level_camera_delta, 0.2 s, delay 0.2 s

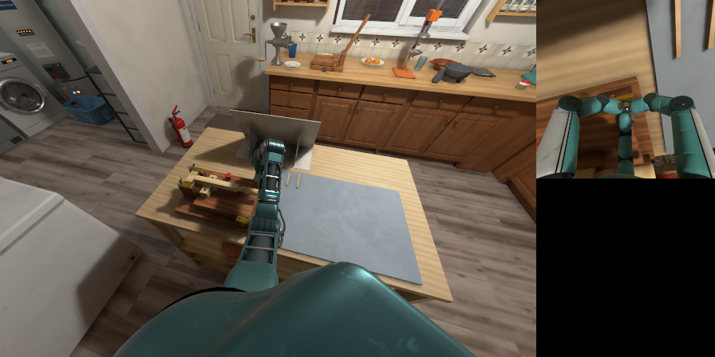R -21 625 516, -1 100 0, 50 0 -87, 9, tips 0 -13 136, 13 8 136, -9 5 136. Base. Head -45 50. Camera 694, 0 77 64, 100 0 0

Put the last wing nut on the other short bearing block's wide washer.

R500501500500500500503t500498500i502501500m498501500 B500500500
